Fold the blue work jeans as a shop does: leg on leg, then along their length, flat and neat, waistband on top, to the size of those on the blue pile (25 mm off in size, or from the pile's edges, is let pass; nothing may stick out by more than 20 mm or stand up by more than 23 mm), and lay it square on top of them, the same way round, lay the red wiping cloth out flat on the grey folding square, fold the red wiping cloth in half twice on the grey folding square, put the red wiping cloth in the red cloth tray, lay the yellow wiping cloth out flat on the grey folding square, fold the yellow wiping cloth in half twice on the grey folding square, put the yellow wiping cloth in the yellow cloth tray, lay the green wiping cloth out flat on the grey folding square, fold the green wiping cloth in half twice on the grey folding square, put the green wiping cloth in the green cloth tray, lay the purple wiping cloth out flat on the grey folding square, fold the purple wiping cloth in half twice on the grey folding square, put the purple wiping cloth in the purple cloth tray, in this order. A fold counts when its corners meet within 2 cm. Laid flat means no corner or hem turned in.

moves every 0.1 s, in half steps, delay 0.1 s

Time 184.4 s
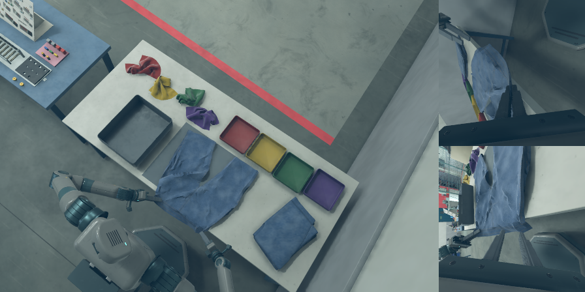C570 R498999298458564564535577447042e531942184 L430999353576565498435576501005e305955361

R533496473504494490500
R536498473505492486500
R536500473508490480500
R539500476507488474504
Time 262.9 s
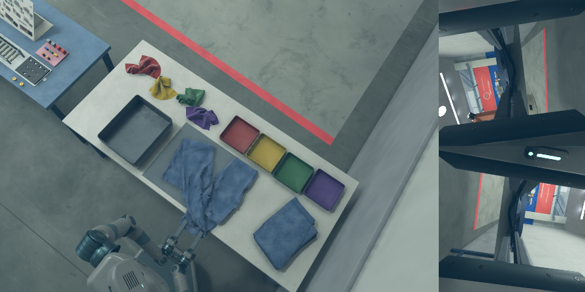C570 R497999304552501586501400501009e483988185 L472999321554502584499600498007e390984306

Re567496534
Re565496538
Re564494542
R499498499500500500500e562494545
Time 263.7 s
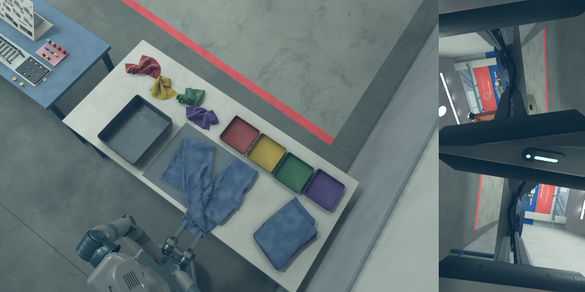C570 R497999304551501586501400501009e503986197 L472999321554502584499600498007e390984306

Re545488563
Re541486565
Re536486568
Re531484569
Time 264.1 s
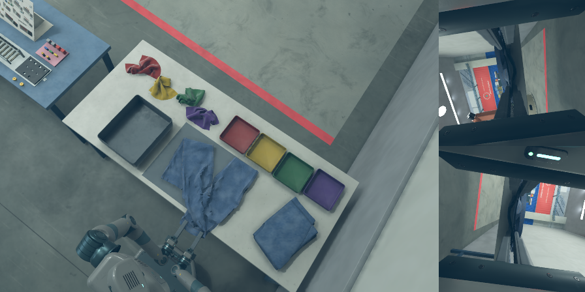C570 R497999304551501586501400501009e510985206 L472999321554502584499600498007e390984306

R501482501499500501500e538480556 L500482503
R505456507496500502500 L505456507497500503500
R509422514493500505500 L511422515493500505500
R517392520489502506500e589460503 L517394523490500508500e458472578
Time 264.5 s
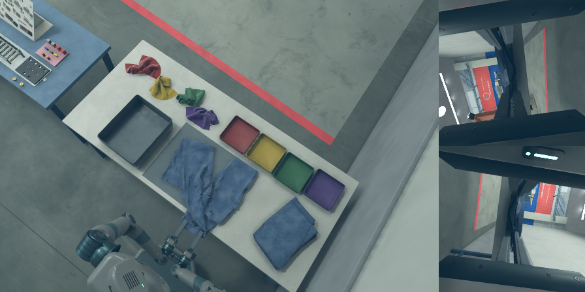C570 R497999305551503586502400502009e516982215 L473999322554503584498600498007e390983308

R521378530489500509500 L520378532488500508500
R526380537486500509500 L524378536488502508500
R529388543486500509500e579452515 L527384541486502509500
R532392545486500509500 L532392545486500509500
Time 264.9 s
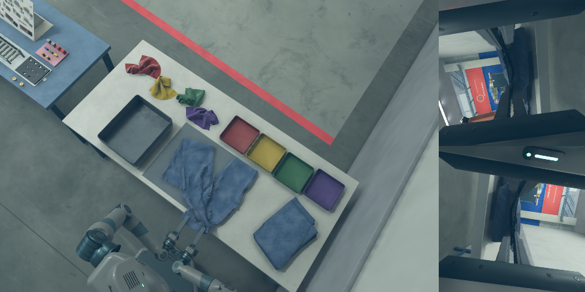C570 R501999309551512585507401510009e530976215 L476999327554512583493599490007e384978320

R533394549485500511500 L533394549486500509500
R535396556485500511500e562450533 L535398554485500511500e512456570
R537398558484500512500 L536398555485500511500
R535398559486500512500 L538396556485500511500
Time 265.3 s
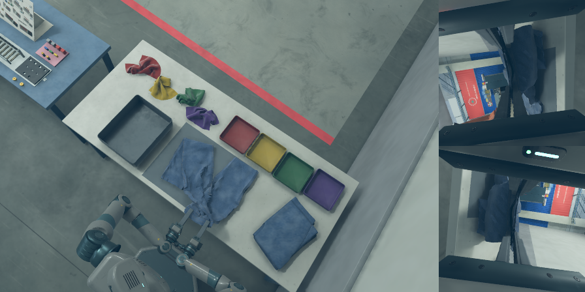C570 R507999317550522583513403518009e540968218 L481999335553523582487597481007e383972331

R534398555486500512500e553446546 L536394555486500509500e524450565
R532396551486500509500 L534394552486500509500
R529394548486500509500 L532394548486500509500
R532392548486500509500 L532394545486500509500
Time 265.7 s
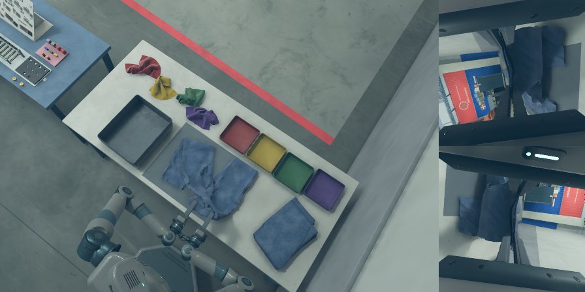C570 R512991326549532581519405526009e549960225 L487991343551532579481595473007e386965341

R533390547486500509500e543434553 L532392545488500510500e539444555
R533386547486500509500 L532388545488500510500
R535386545486500509500 L533384547486500509500
R535388545486500509500 L533384547486500509500
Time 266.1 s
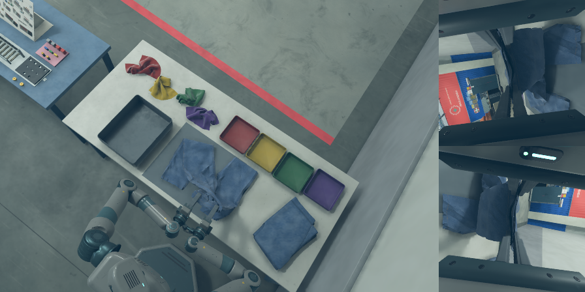C570 R518974334547541578524409534009e555951233 L493975351549541577476591466007e392956350

R533388541489500509500e535422554 L530384544488500508500e550430549
R529386537489500509500 L529384540489500509500
R523384534490500508500 L524384536490500508500
R520384532490500508500 L521384530492500506500e549416544
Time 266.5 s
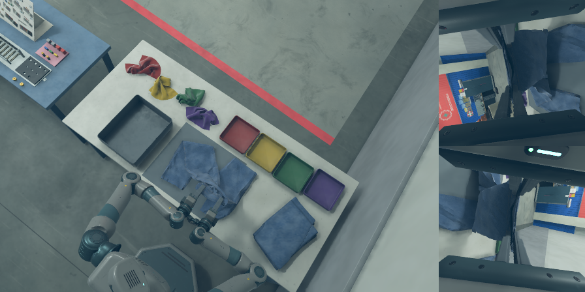C570 R523957341544549575528413540009e561939241 L498958358547549573472587460007e399946357

R513384528492500506500 L518384525492500506500
R509382519493500505500 L514382521493500505500
R506378514494500503500 L511378518494500503500
R509370511496500502500 L508370515494500503500e545414530
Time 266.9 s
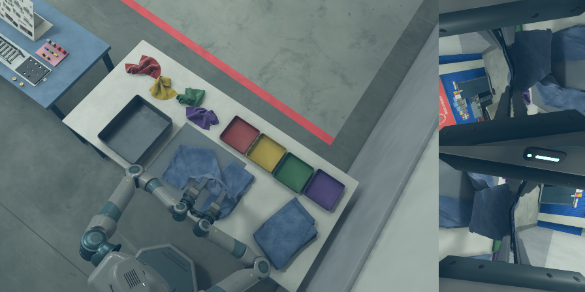C570 R526940345542554573531416544009e564928250 L501940363545554571469584456007e407934363

R508360510496500502500 L506360511e542372543
R506354508496500502500e511396548 L506352508497500503500e534330552
R505350507497500503500e519364542 L503346506497500503500e523310548
R503350506497500503500e527328527 L503346506e512306538
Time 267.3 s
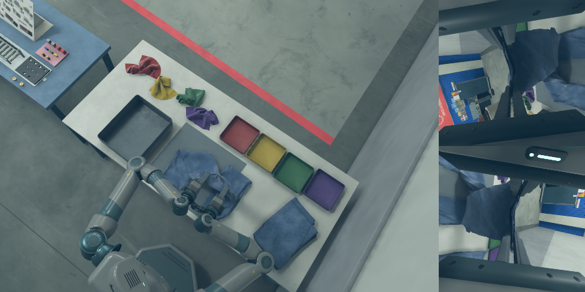C570 R527919347541556572532417546009e565915257 L503919365545556570468583454007e414917369

R502348504497500503500e526304513 L502348504496500502500e500306527
R502348504e520294496 L500350503496500502500e491300516
R501354501497500503500e512302484 L500356503496500502500e479306505
R503364500e502336480 L499366501497500503500e474320496
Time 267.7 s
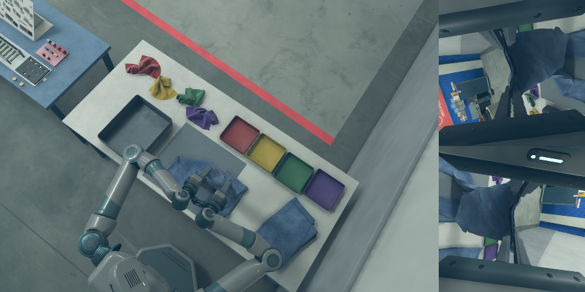C570 R528896349541558571533418547009e569887261 L504896366544558569467582453007e416886374

R503376497497500503500 L500380503e471342487
R503392500 L500394503497500500500e472366483
R503412500 L500414503497500500500e475394483
R501434501e491452495 L500434500e479422484
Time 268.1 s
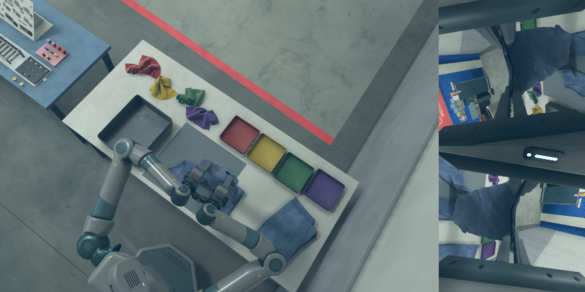C570 R529878349540559570535420549009e569864258 L504878367543559568466581452007e412859373

R500458500 L499456499
R499476499
hold
R497492497
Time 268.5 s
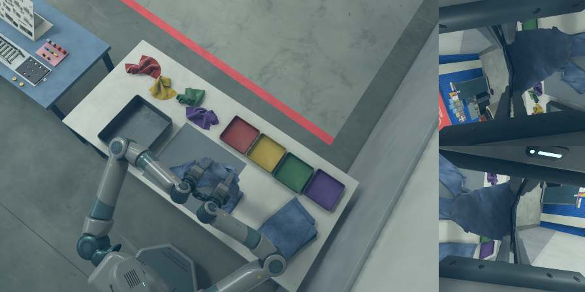C570 R529872350540560570535420549009e568858257 L504872367543560568466580451007e409849371

L497496497
hold
hold
hold
